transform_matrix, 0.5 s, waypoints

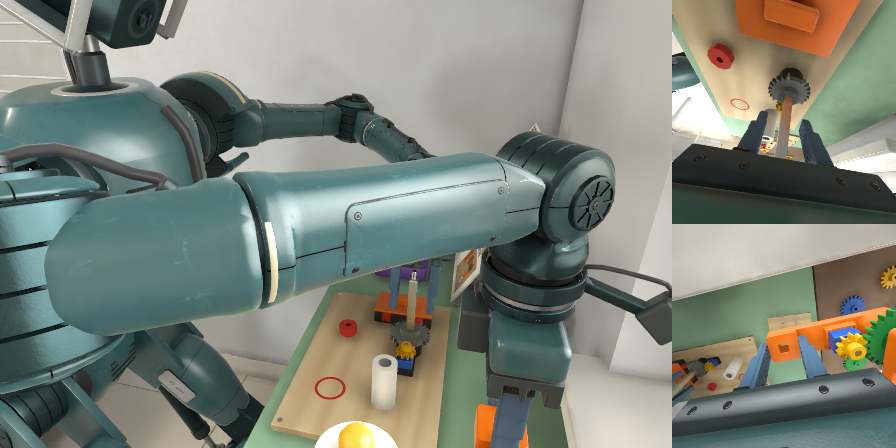R 541 -208 933, 0 0 -100, 0 -100 0, 39. L 435 107 822, 0 -54 -84, 100 -1 0, 45. Base. Camera 483 -530 1253, -23 88 -42, 97 25 0
right matrix: 1.000 0.000 0.000 0.541 0.000 -1.000 0.001 -0.208 0.000 -0.001 -1.000 0.933; gripper: 0.039
left matrix: 0.004 1.000 -0.004 0.435 0.839 -0.005 -0.544 0.107 -0.544 -0.001 -0.839 0.822; gripper: 0.045
base: 0.000 0.000 0.000

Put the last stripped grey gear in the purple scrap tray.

right matrix: 1.000 0.000 -0.001 0.540 0.000 -1.000 -0.006 -0.209 -0.001 0.006 -1.000 0.934; gripper: 0.029
left matrix: 0.004 1.000 -0.004 0.436 0.839 -0.005 -0.544 0.108 -0.544 -0.002 -0.839 0.784
base: -0.001 0.000 0.000
